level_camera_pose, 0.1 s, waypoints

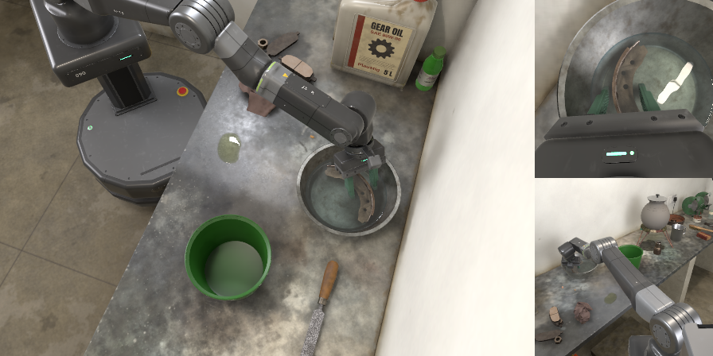R 211 994 425, 18 88 -44, -93 0 -38, 51. Camera 1738, -2 91 42, 100 3 0
R553748356518588456407500462051

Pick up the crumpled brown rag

R553748356518588457407500462051
